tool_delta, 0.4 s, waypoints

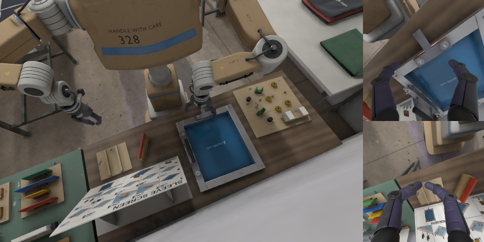R -422 675 308, 0 100 0, 100 0 0, 4, tips 0 -11 146, 0 10 146. L 37 762 383, 0 100 0, 97 0 -25, 109, tips 0 63 146, 0 -62 147. Base. Camera 836, -6 91 41, 100 7 0

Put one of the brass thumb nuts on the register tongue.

R500501500500500500501i500500500 L555567498500500500475t500490500i500518500 B500500500
